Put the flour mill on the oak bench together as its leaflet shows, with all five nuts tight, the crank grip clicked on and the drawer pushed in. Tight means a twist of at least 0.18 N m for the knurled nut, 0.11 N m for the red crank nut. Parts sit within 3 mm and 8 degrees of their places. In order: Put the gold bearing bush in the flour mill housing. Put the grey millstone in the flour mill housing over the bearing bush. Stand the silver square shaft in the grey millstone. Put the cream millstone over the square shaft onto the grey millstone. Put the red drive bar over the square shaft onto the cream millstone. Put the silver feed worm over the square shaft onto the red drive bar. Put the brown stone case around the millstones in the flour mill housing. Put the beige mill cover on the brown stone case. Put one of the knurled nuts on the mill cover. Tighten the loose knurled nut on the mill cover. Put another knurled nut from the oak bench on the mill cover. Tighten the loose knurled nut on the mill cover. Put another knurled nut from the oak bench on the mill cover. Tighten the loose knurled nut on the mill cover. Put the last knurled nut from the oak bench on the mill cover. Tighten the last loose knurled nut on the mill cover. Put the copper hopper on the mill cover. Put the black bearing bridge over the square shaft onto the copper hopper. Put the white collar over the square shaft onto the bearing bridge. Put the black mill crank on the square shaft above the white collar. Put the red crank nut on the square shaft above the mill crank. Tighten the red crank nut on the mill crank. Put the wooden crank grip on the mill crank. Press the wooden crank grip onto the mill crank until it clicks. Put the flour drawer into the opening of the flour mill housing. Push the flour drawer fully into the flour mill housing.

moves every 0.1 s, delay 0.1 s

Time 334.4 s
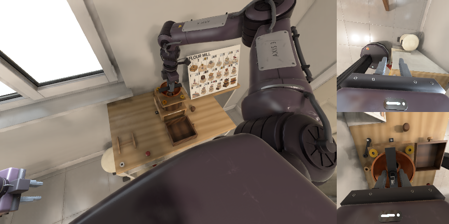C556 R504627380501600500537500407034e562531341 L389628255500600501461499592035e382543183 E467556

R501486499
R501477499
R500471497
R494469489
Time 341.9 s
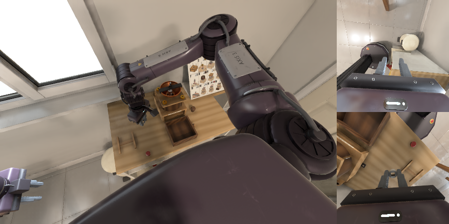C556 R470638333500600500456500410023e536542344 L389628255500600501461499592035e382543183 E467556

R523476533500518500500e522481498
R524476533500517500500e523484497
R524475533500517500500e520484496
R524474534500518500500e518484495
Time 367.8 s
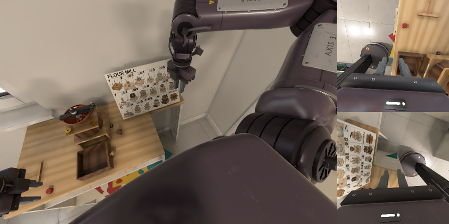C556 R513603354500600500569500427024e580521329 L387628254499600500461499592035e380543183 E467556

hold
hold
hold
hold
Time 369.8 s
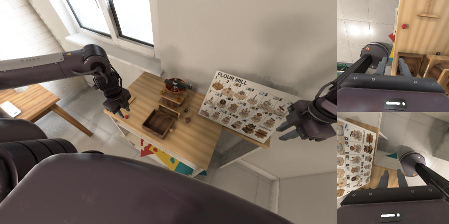C556 R603603298500600500484500401024e625521229 L448628337500600501549499587035e387543299 E520556

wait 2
R499499499
R496499503501500501500 L498503502500497500500
R490500509501501502500 L495508505500493500500
R481500520502502505500 L492515510500486500500
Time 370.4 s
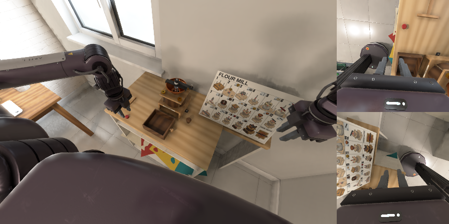C556 R602603299499600501483501401024e625521230 L447629338500600501546499589035e387543300 E520556

R472500530504503507500 L489520514500480500510
R467500535506504509500 L488521515500477500500
R464500538507505512510e495501522 L489521515500475500500
R463499539507506513500 L490520514501474500500
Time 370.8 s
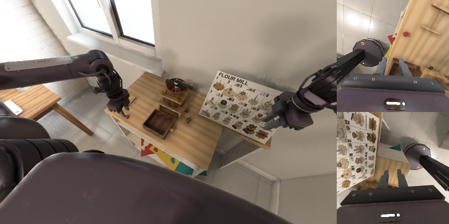C556 R589603313488599507478504403024e623520239 L443638344500600500517500599035e389545301 E520556

R464498539507506514500 L490518513501474500500
R464499538507505515500 L490518512500474500500
R463499539507505516500 L491518513500474500500
R463498540507506516500e496514521 L491519513501474500500e506510508
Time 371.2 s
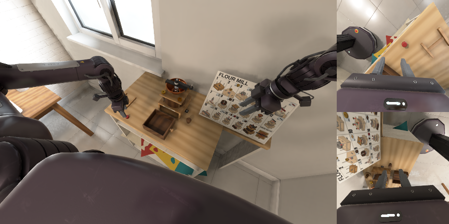C556 R573604331468593518469508405034e621525249 L438647351500600500476500597045e391546305 E520556

R464497540507506516500e495515521 L490520513501474500500e506512507
R464497539506506517500e494519522 L490521512500475500500
R465497538506505517500e493522523 L491520513500477500500
R465497539506505516500e490522525 L492519511500481500500
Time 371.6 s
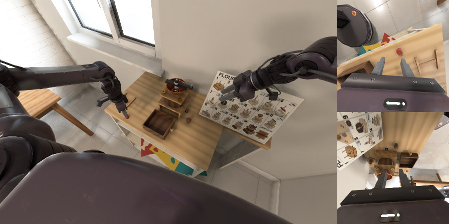C556 R556603349448580529459506409034e619532258 L434657357500600500440500580045e394550308 E520556

R465498539505505515500 L494517508501486500500
R466501538505504514500 L496513504501491500500
R467504537505504513500 L498508501
R472510531504503510500 L500503500500499500500
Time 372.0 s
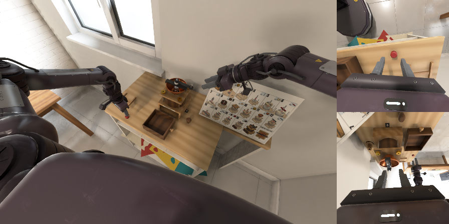C556 R542603364435567537453503412034e614540267 L431664361500600500426500568045e396552309 E520556

R479516524503502508500 L501500499500499500500
R489520513
R498522503
R502517498e495506504
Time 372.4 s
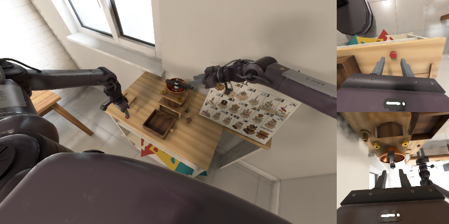C556 R532610375429558540450500413034e607550275 L432665361500600500425500567045e397553310 E520556

R502511498 L500498498
hold
R501501498
hold
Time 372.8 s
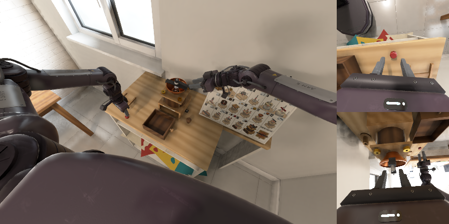C556 R532615376429558541450501413034e606552276 L431664361500600500426500567045e396552310 E520556

hold
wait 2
L501499498
R501499498 L502499498
hold
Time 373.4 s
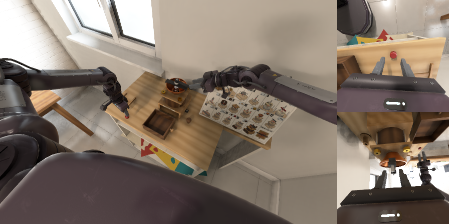C556 R532615375429558541450501413034e606552276 L432664361500600500426500567045e396552310 E520556

hold
hold
R501499498 L500504499
L500510500
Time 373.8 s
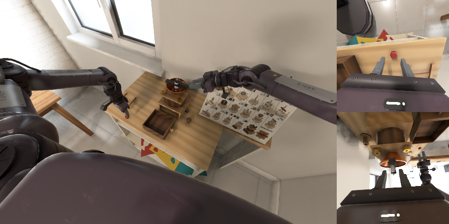C556 R532615375429558541450501413034e606552276 L432665361500600500426500567045e397553310 E520556

L501516500
L501520500
L501519500
L500514499
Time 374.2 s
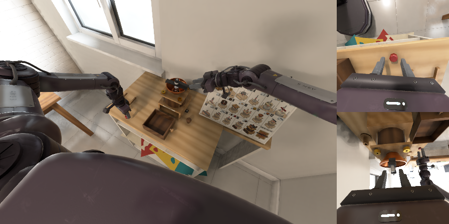C556 R532615375429558541450501413034e606552276 L432673361500600500426500567045e399555312 E520556

R501498499500500501500 L500508498e508502507
L500504499
L501501500
R500500498 L501500498
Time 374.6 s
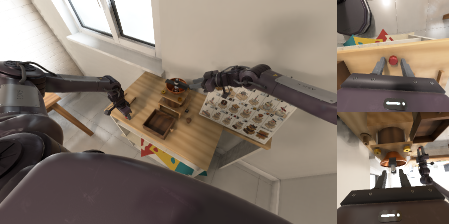C556 R532615376429557541450500413034e606552276 L432677362500600500426500567045e401557314 E520556

hold
R500499498500500500476 L500499499500500500467
hold
hold
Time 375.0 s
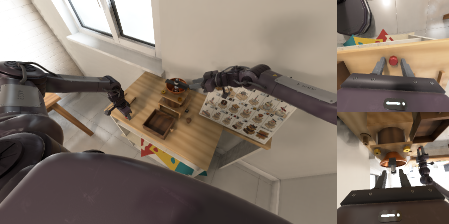C556 R532615376429557541450500413034e606552276 L432677361500600500426500567045e402557314 E520556

R501499499
hold
hold
hold
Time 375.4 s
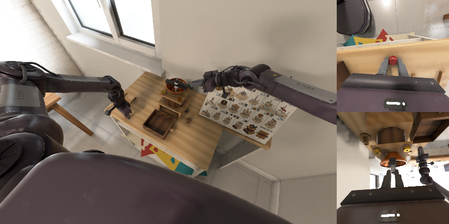C556 R532615376429557541450500413010e606552276 L432677361500600500426500567025e402557314 E520556

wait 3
L501492499
L503484499
L513475502501499500500
L524468506500497500500
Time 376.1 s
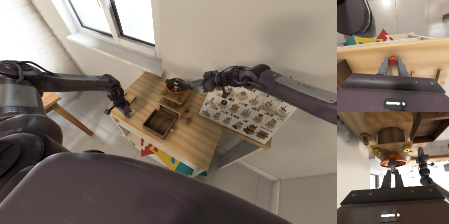C556 R532615376429557541450500413010e606552276 L432674362500600500426500567025e400556313 E520556

L533464509499495500500
L539464512500494500500
L540465512500494501500
L540465512500493501500e526489519
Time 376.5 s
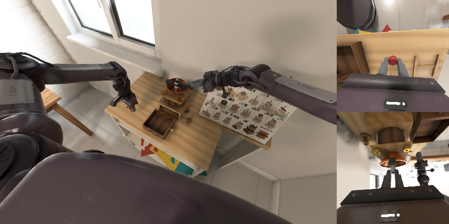C556 R532615376429557541450500413010e606552276 L448657367500600500420500561025e406551318 E520556

L540466511500493500500e527488518
L540466511500493500500e529489517
L540466512500492500500e531488516
L540466512500492500500e537484516
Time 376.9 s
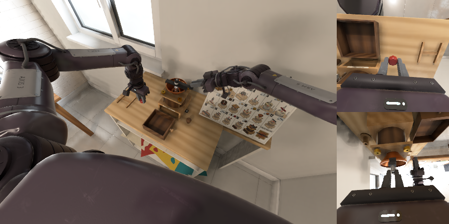C556 R532615376429557541450500413010e606552276 L466642373500600500414500551025e417545325 E520556

L540466511500492500500e540478514
L541466511500492500500e542476511
L540466512500493500500e545477508
L540465512500493500500e546480505
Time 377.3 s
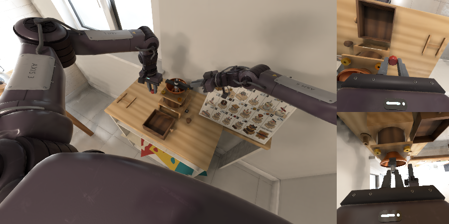C556 R532615376429557541450500413010e606552276 L481629378500600500409500541025e429538329 E520556

L540466511500493500500e549482502
R500499498 L540467511500494500500e552483498
L540469512501495500500e556487495
L538475511501495500500e558496493
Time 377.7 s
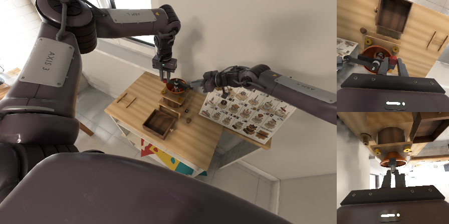C556 R532615375429557541450500413010e606552276 L499614384500600500405500532025e449528330 E520556

L531489509
L522502506501498500500
L510509502
L501509498
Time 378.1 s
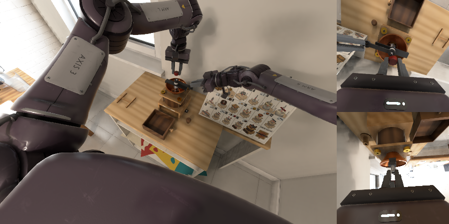C556 R531615375429557541450500413010e605552276 L513609389499600500404499526025e469528327 E520556

L497506497500500499500
hold
hold
hold
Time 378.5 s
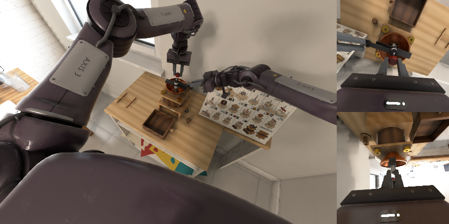C556 R532615375429557541450500413010e606552275 L514611389500600500403500526025e469530327 E520556

hold
hold
L497500497
L496500496
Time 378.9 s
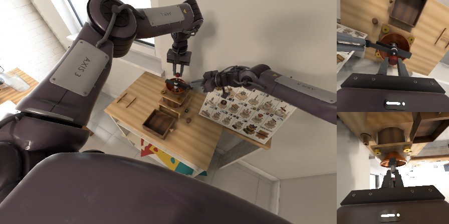C556 R532615375429557541450500413010e606552276 L514612389500600500403500526025e469530327 E520556

hold
hold
hold
hold
hold
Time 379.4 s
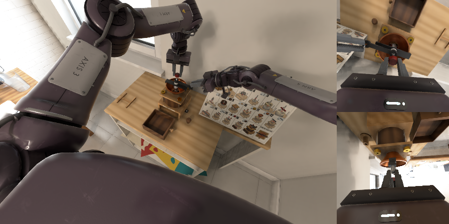C556 R532615375429557541450500413010e606552276 L513612389500600501403500526025e468530328 E520556

hold
L497501493
L496503489
L496505492
L498506495
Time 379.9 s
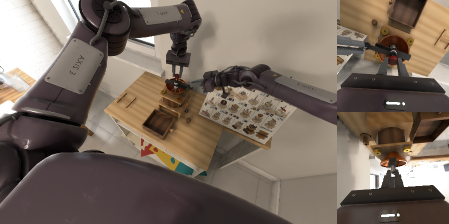C556 R532615375429557541450500413010e606552275 L513612387500600501403500526025e465529328 E520556

L499507497
L499505498
L499503498
hold
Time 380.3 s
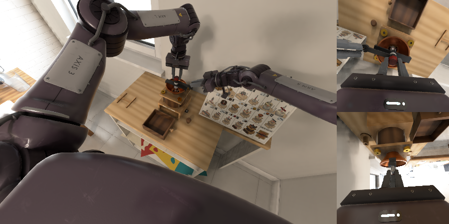C556 R532615375429557541450500413010e606552276 L512615387500600501403500526025e465530329 E520556

hold
hold
hold
L499502497500523500500
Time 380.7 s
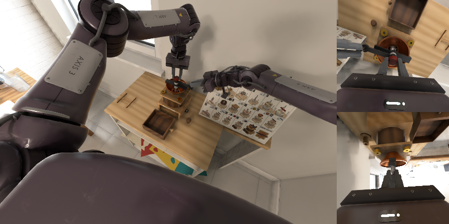C556 R532615376429557541450500413010e606552276 L513615387500600501403500526025e465531329 E520556

L499502497500546500500
L499502498500552500500
L499502498500553500500
L499501498500554500500e505500499
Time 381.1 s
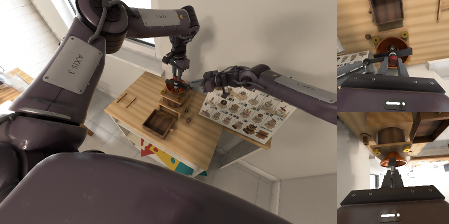C556 R532615376429557541450500413010e606552276 L513615387500600501438500579025e465528328 E520556

L499501498500554500500e505506501
L499501498500553500500
L499501497500553500500e506504500
L499501497500554500500e505507501
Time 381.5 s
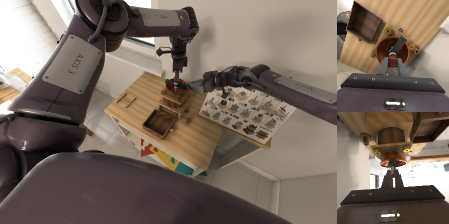C556 R532615376429557541450500413010e606552276 L513615387500600500516500599025e466527328 E520556

L499501498500553499500
L499501498499553500500e507505499
L499501498500554500500e508507500
L499501498500553500500e506506500
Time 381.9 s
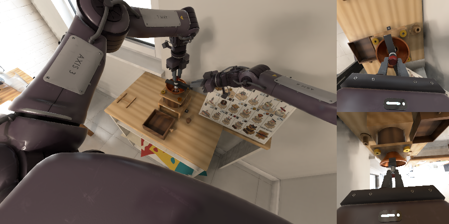C556 R532615376429557541450500413010e606552276 L513615386500600499588500547025e466527328 E520556

L499501498500553500500e507505500
L499500498500553500500e507505500
L499500498500553499500
L499500499500553499500e506504500
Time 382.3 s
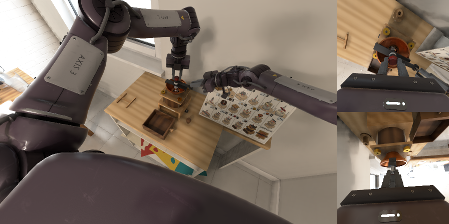C556 R532615376429557541450500413010e606552276 L512615386500600499594500467025e466527327 E520556

L499500498500553500500e507508501
L500500498500553500500
L499500498500553499500e506502500
L499500498499552499500e505507501
